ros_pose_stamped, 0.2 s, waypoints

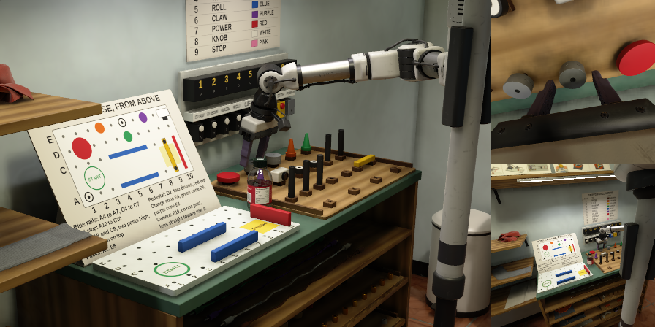R 828 184 51, 21 11 -97, -43 90 1, 62. Base. Camera -830 1109 568, 85 -46 -27, -48 -88 1
pose: {position: {x: 0.8276, y: 0.1840, z: 0.0511}, orientation: {x: -0.220, y: 0.968, z: 0.029, w: 0.115}}
gripper: {position: 0.0617}
base: {forward: 0.0000, left: 0.0000, turn_left: 0.000}

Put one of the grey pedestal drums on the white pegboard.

pose: {position: {x: 0.8276, y: 0.1840, z: 0.0371}, orientation: {x: -0.220, y: 0.968, z: 0.029, w: 0.116}}
